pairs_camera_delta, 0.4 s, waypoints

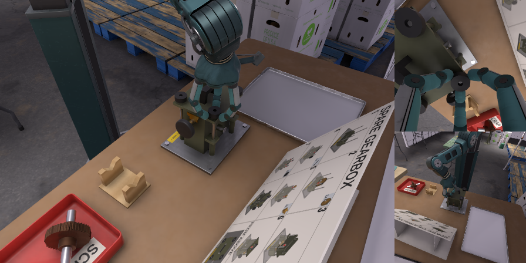R 41 -48 629, -1 71 70, -19 69 -70, 29, tips 0 -22 152, 20 11 153, -20 11 153. Base. Camera 571, 1 -71 -70

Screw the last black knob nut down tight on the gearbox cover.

position x=+0 y=+1 z=+0 rotation rx=-0.1 ry=+5.0 rz=+4.3 grip=-19 thumb thumb_x=+0 thumb_y=+16 thumb_z=-9 index index_x=-21 index_y=-12 index_z=-14 middle middle_x=+24 middle_y=-13 middle_z=-15 | base forward=+0 left=+0 turn_left=+0.0
